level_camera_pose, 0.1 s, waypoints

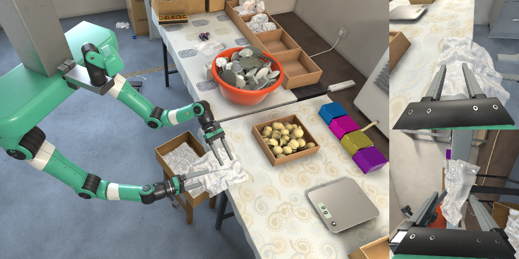R 64 1044 595, 94 3 34, -3 100 -1, 80. L 154 1013 661, 45 57 -69, -84 0 -55, 40. Base. Camera 1768, 2 77 63, 100 -2 0
R516761399594503534497600499080 L538753415545557431416500445040 B500500500

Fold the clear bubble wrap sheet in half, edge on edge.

R524758401593510535491599495080 L538754415544557431416500446040
